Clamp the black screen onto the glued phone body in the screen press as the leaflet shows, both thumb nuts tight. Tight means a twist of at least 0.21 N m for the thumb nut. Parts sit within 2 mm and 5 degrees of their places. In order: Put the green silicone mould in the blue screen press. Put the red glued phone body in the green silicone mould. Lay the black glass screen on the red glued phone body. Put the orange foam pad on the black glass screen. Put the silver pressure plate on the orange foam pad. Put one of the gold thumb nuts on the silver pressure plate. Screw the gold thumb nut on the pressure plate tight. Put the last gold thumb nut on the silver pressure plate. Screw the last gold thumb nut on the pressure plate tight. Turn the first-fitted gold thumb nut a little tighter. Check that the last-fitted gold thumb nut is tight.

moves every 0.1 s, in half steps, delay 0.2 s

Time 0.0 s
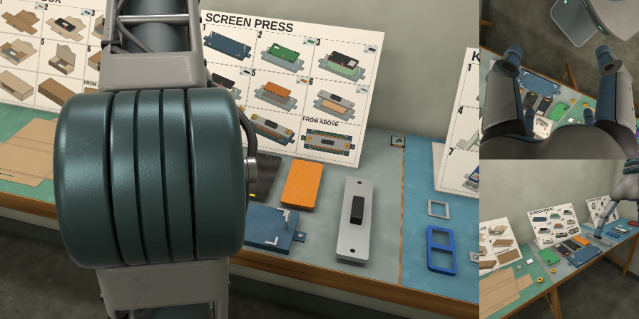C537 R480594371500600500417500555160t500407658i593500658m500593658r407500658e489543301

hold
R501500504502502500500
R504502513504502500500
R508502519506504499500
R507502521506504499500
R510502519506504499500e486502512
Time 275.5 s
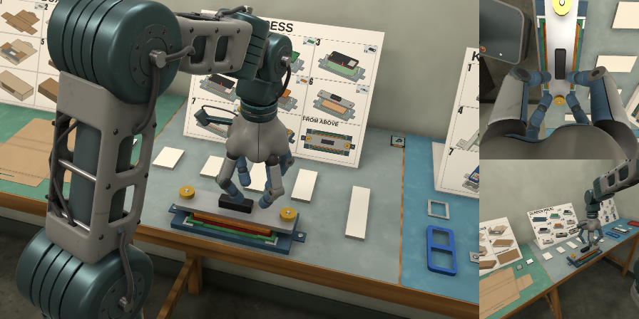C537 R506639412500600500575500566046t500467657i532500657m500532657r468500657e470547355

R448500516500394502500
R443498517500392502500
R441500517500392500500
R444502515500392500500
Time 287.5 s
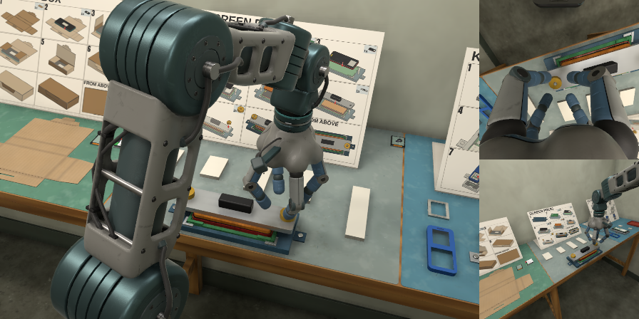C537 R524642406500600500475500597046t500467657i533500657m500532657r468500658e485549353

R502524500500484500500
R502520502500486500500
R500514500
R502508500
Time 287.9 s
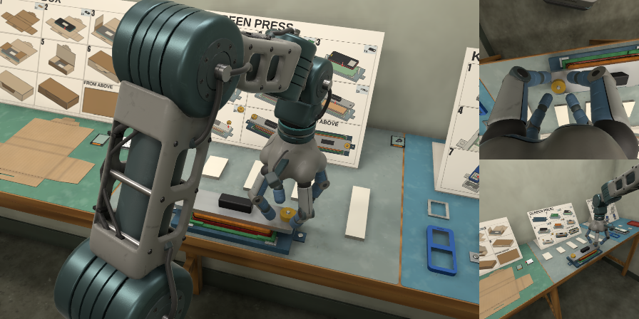C537 R524647406500600500464500593046t500467657i533500657m500532657r468500658e487550354

hold
hold
hold
hold
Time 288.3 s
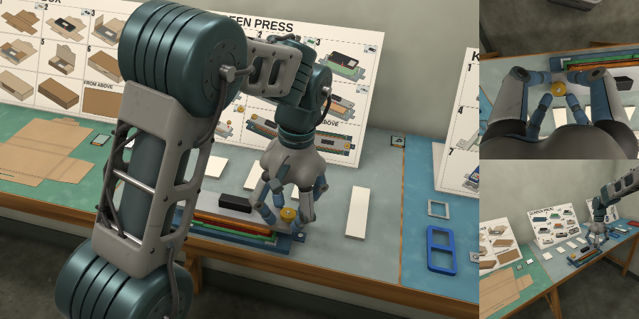C537 R525648406500600500462500592046t500467657i533500657m500532657r468500658e488550354

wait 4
Rt500510500i490500500m500490500r511500500
Rt500511500i489500500m500488500r513500500
Rt500511500i489500500m500489500
Rt500504500i496500500m500495500
Rt500499500m500499500r503500499
Rt500504498i495500497m500492496r510500495
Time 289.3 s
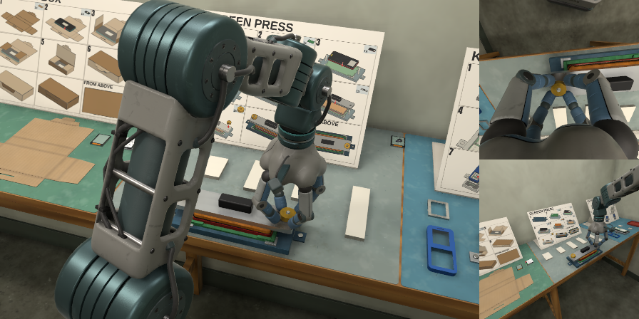C537 R525648406500600500462500592025t500478657i522500657m500522658r477500659e488550354

Rt500509496i488500494m500486493r516500492
Rt500512494i483500491m500482490r520500489
Rm500483491r519500490
Ri485500493
Rt500509496
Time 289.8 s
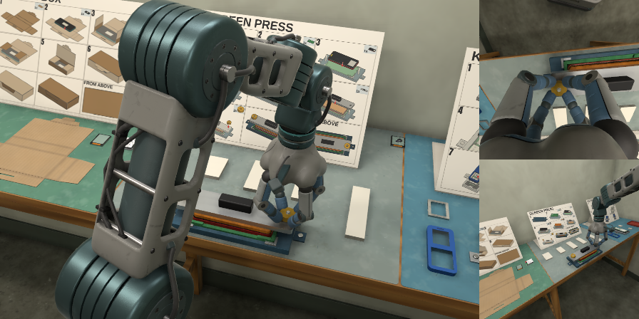C537 R525648406500600500462500592022t500479656i520500656m500521657r479500657e488550354

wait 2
R498500500500520500500
R498500500500538500500
R498498500500546500500
R498498500500544500500
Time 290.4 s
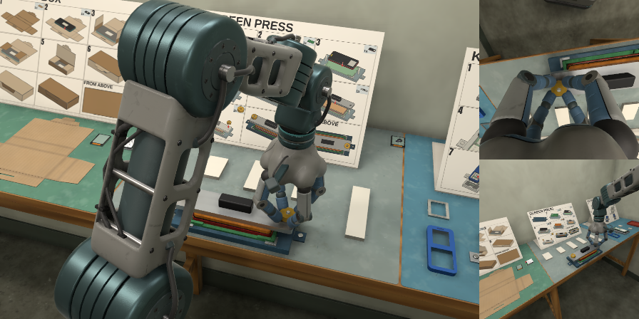C537 R525648406500600500478500598022t500479656i520500656m500521657r479500657e487550355

R498500498500530500500
hold
hold
hold
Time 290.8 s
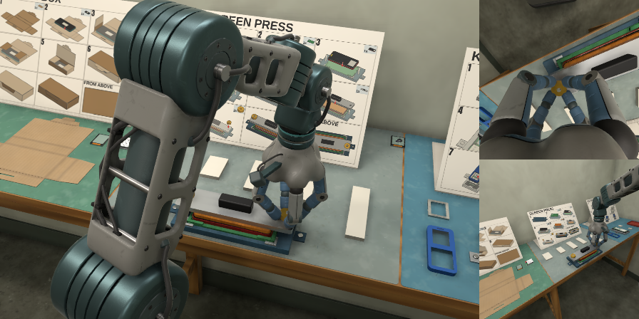C537 R525648406500600500494500600023t500479656i520500656m500521657r479500657e486550355

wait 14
Ri487500494m500485493r517500492
Rt500504498i494500497m500493497r508500497
Rt500499500i501500500m500501500r499500500
Rt500497500i503500500m500503500r497500500
Rt500496500i504500500m500504500r496500500
R500500500t500489500i511500500m500511500r489500499
Ri510500501m500511500r489500499
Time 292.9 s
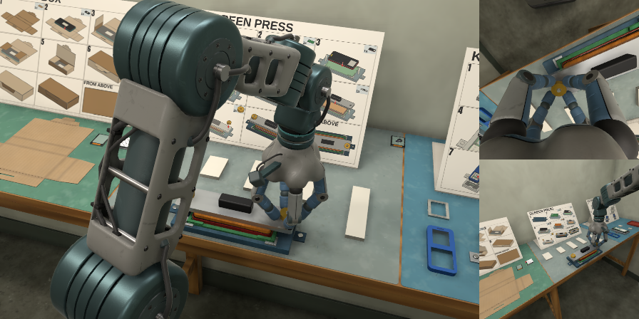C537 R524648406500600500495500600029t500476656i523500656m500524657r475500658e486550355

Rt500493501m500508500r492500499
Rm500503500r498500500
hold
Ri501500500
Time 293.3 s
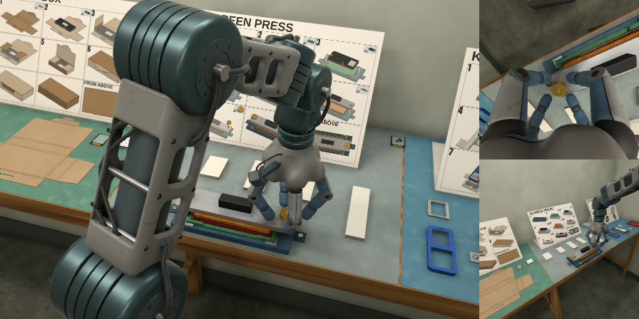C537 R525648406500600500495500600048t500466658i533500657m500534657r466500657e486550355

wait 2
R500488500500498500500t500498500i502500500m500502500r498500500
R502476498500496500500t500497500i504500500m500503500r497500500
R500470500500494500500t500497500r497500500
R498470500500492500500t500495500i506500500m500506500r494500500
R496466500500488500500t500490500i511500500m500510500r490500500e487494492
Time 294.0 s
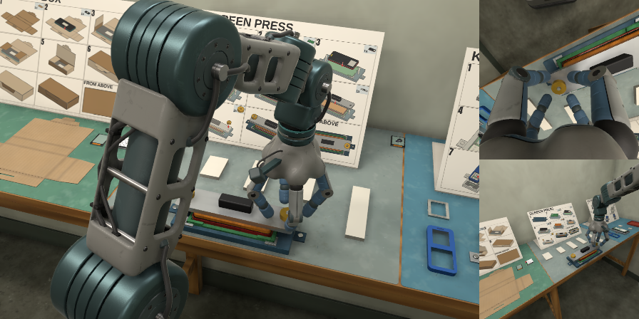C537 R525645406500600500493500600052t500464658i535500657m500536657r465500657e486549354

R496462498500486500500t500495500i506500500m500506500r495500500
R490458499500482500500t500486500i515500500m500514500r486500500
R486456498500480500500t500495500i505500500m500505500r495500500
R485458494500480500500t500485500i515500500m500515500r484500500
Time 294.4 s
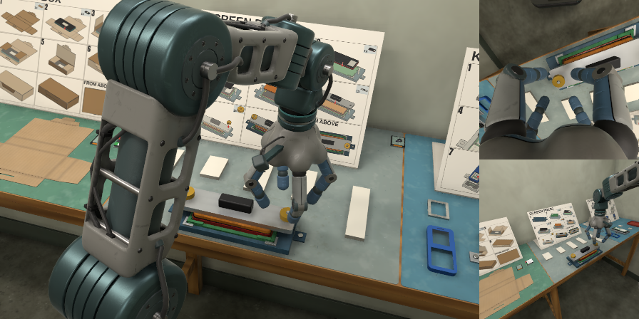C537 R524637406500600500484500599068t500456658i544500657m500543657r457500658e483547351

R483460494500482500500t500496500i505500500m500505500r495500500
R483464494500482502500t500485500i515500500m500515500r484500500
R480466496498482502500t500496500i505500500m500505500r495500500
R480468496498484500500t500485500i515500500m500516500r484500500
